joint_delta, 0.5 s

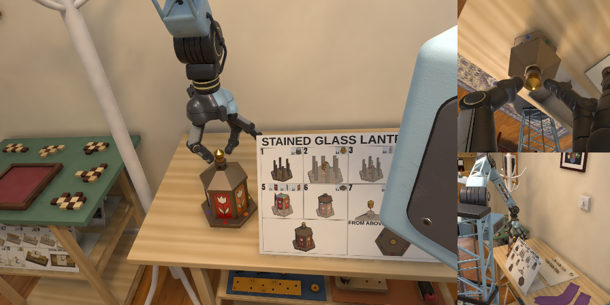R joints -24 69 -28 101 67 28 44, 698 0 218, 0 0 -100, -10 -100 0, 33, tips 0 -29 175, 30 112 167, 0 27 177, -30 108 168. Torso joints 887. Camera 143 308 680, 69 -42 -60, -59 -79 -13

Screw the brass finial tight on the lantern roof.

R578470599497336434068501t500499500i500512490m500501501r500515489
